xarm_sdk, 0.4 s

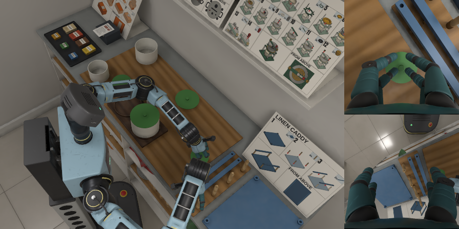R 420 -250 274, 0 0 -100, 0 100 0, 112, tips 19 -66 131, 19 66 131, -19 66 131, -19 -66 131. L 574 6 65, 40 -8 -91, -19 -98 0, 15, tips 19 15 131, 19 -16 131, -19 -15 131, -19 15 131. Base. Camera 189 -650 1492, 17 53 -83, 97 -25 4
right.set_servo_cartesian([420.0, -250.3, 274.4, -180.0, -0.1, 180.0])
right.set_gripper_position(850)
right.move_thumb(18.6, -65.9, 131.1)
right.move_index(18.6, 65.7, 131.2)
right.move_middle(-18.6, 65.7, 131.2)
right.move_ring(-18.6, -65.7, 131.2)
left.set_servo_cartesian([573.8, 6.3, 65.2, 179.9, -23.8, -10.8])
left.set_gripper_position(115)
left.move_thumb(18.6, 15.5, 131.1)
left.move_index(18.6, -15.8, 131.0)
left.move_middle(-18.6, -15.4, 130.8)
left.move_ring(-18.6, 15.5, 130.8)
base.move(0.0, 0.0, 0.0)

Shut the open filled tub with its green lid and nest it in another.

right.set_servo_cartesian([420.1, -250.4, 274.3, -179.9, -0.1, 180.0])
left.set_servo_cartesian([573.1, 7.0, 58.3, 179.8, -23.8, -10.7])
left.set_gripper_position(112)
left.move_thumb(18.6, 15.1, 131.0)
left.move_index(18.6, -15.9, 130.9)
left.move_middle(-18.6, -15.4, 130.9)
left.move_ring(-18.6, 15.4, 130.9)
base.move(-0.1, -0.1, 0.0)
